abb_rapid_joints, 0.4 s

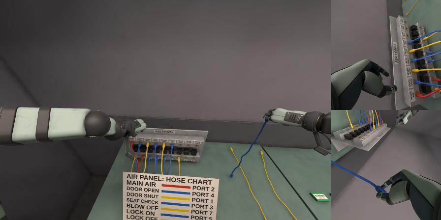R joints 168 76 28 97 32 -23 -145, 561 -401 1291, 80 -16 -57, 26 96 10, 4, tips 13 26 105, 14 49 106, 5 37 56, -8 35 50. L joints 153 36 41 128 43 12 -55, 499 176 1199, 35 32 -88, -77 63 -7, 17, tips 12 -19 105, 13 -60 105, 5 -36 62, -8 -34 55. Torso joints 847. Base. Camera 143 5 1598, 81 9 -58, 11 -99 0
T_ROB_R: MoveAbsJ [168.2,75.6,27.7,97.1,32.4,-23.4,-144.6], vmax, fine, tool0;
T_ROB_R: g_MoveTo 4.2;
T_ROB_R: Set_thumb [12.8,26.3,104.6];
T_ROB_R: Set_index [13.7,49.1,105.8];
T_ROB_R: Set_middle [5.3,37.0,56.0];
T_ROB_R: Set_ring [-8.4,35.0,49.8];
T_ROB_L: MoveAbsJ [153.5,36.4,40.5,128.2,42.7,12.2,-54.7], vmax, fine, tool0;
T_ROB_L: g_MoveTo 17.0;
T_ROB_L: Set_thumb [12.5,-18.7,104.7];
T_ROB_L: Set_index [12.5,-60.1,105.4];
T_ROB_L: Set_middle [5.1,-36.4,62.1];
T_ROB_L: Set_ring [-8.3,-33.7,55.1];
Set_torso [847.5];
Set_base [0.0,0.0,0.0];

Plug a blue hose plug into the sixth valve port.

T_ROB_R: MoveAbsJ [168.2,75.6,27.7,97.0,32.4,-23.6,-144.7], vmax, fine, tool0;
T_ROB_R: g_MoveTo 0.0;
T_ROB_R: Set_thumb [12.7,32.5,102.9];
T_ROB_R: Set_index [14.5,42.7,103.9];
T_ROB_R: Set_middle [5.3,37.0,56.1];
T_ROB_R: Set_ring [-8.4,35.2,49.4];
T_ROB_L: MoveAbsJ [153.5,36.3,40.6,128.3,42.8,12.2,-54.6], vmax, fine, tool0;
T_ROB_L: g_MoveTo 17.5;
T_ROB_L: Set_thumb [12.2,-18.5,104.8];
T_ROB_L: Set_middle [5.0,-36.2,62.8];
T_ROB_L: Set_ring [-8.5,-33.8,54.3];
